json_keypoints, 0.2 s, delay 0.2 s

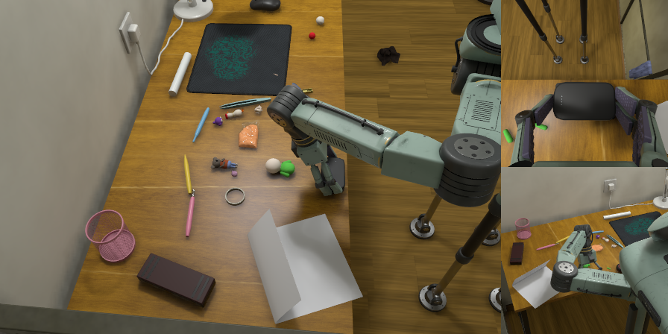R 540 143 21, -44 0 -90, 1 100 0, 95. Camera 615 789 888, 12 -60 -79, -99 -11 -7
{"arm": {"points": [593.2, 142.9, 129.1, 540.0, 85.7, 21.3, 540.8, 201.1, 21.4]}}

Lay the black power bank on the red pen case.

{"arm": {"points": [595.2, 145.5, 219.9, 540.5, 96.3, 111.2, 553.2, 202.1, 109.1]}}
